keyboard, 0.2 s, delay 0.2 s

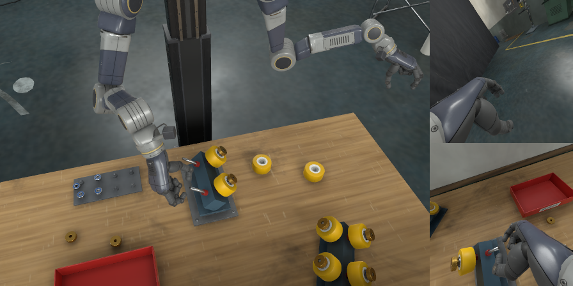R -69 750 486, 67 73 14, -28 42 -86, 16, tips 17 25 106, 17 69 108, 6 43 74, -10 40 66, -21 39 60. L 666 789 946, 20 97 -14, -94 23 26, 62, tips 15 -8 124, 24 -85 125, 6 -85 125, -10 -40 67, -21 -39 59. Base. Camera 870, 0 76 65, 100 0 0

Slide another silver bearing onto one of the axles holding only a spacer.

R> a22 r7 w1 k2 q5 j1
